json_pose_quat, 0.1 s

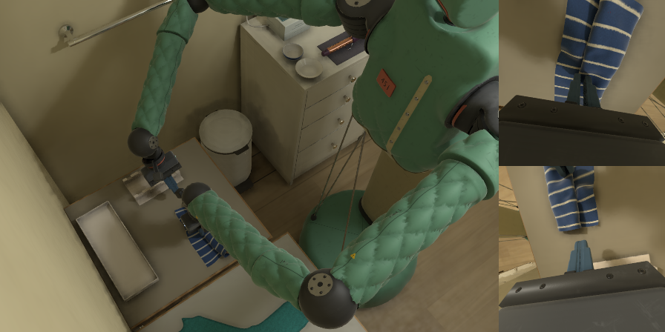R 686 -303 859, -16 41 -90, 98 1 -18, 0. L 676 -146 828, 0 0 -100, -100 0 0, 8. Base. Camera 908 455 2224, -29 -44 -85, -84 55 0
{"right": {"position": [0.686, -0.303, 0.859], "rotation": [0.208, -0.700, -0.678, -0.084], "gripper": 0.000}, "left": {"position": [0.676, -0.146, 0.828], "rotation": [0.001, -0.709, 0.706, 0.002], "gripper": 0.008}, "base": [0.000, 0.000, 0.000]}

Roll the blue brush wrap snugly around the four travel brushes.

{"right": {"position": [0.686, -0.304, 0.859], "gripper": 0.005}, "left": {"position": [0.680, -0.145, 0.827], "rotation": [0.002, -0.709, 0.705, 0.001], "gripper": 0.009}}
